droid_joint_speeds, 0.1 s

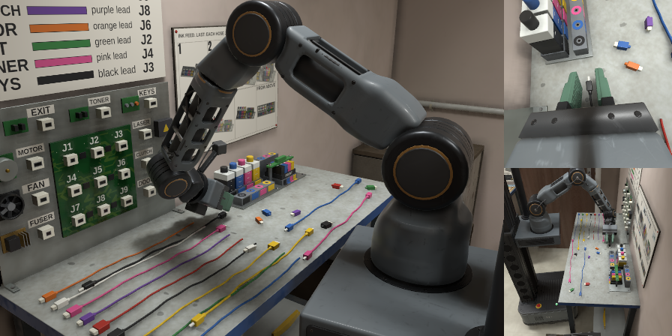R joints 2 50 99 -65 65 -35, 502 -169 894, -14 -82 -56, -99 17 0, 25. Torso joints 530. Base. Camera 4 690 1301, 42 -85 -32, -90 -44 0

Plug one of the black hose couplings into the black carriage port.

[0.01, 0.13, -0.06, -0.08, -0.06, 0.06, 0.74, -0.001, 0.000, 0.000, 0.00]
